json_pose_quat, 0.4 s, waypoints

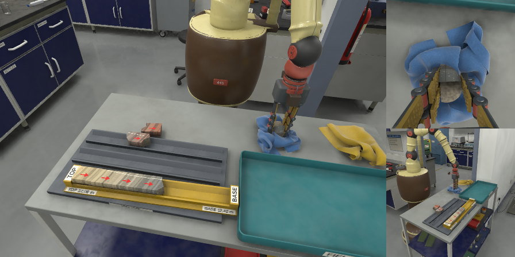R 466 215 46, 0 0 -100, 12 -99 0, 32. Base. Camera 1110 5 583, -74 -9 -67, -15 99 3
{"arm": {"position": [0.466, 0.215, 0.046], "rotation": [0.002, -0.998, -0.058, 0.000], "gripper": 0.032}, "base": [0.000, 0.000, 0.000]}

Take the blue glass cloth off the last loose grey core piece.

{"arm": {"position": [0.464, 0.214, 0.034], "rotation": [0.001, -0.998, -0.058, 0.001], "gripper": 0.027}}
